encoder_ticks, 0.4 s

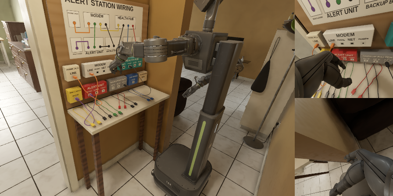R joints -50 43 0 109 97 -33 26, 208 -223 819, -3 94 -33, 70 -21 -68, 81, tips 13 -10 103, 18 89 104, 3 89 105, -11 90 102, -24 88 86. L joints 85 103 -94 124 68 -50 74, 418 413 1080, 12 -40 -91, -81 -57 14, 17, tips 12 -19 105, 13 -60 105, 5 -36 62, -9 -33 55, -18 -33 50. Torso joints 830. Base. Camera -367 1015 1386, 58 -68 -44, -74 -67 7
1482,2532,2043,3285,3150,1671,2342,81,13,-10,103,18,89,104,3,89,105,-11,90,102,-24,88,86,3019,3214,977,3460,2818,1476,2887,17,12,-19,105,13,-60,105,5,-36,62,-9,-33,55,-18,-33,50,830,0,0,2048

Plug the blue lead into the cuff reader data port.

1482,2532,2043,3285,3150,1671,2341,81,13,-10,103,18,89,104,3,89,105,-11,90,102,-24,88,86,2960,3121,962,3449,3071,1517,2433,16,12,-19,105,12,-59,105,5,-36,62,-9,-34,55,-18,-32,50,830,0,0,2048
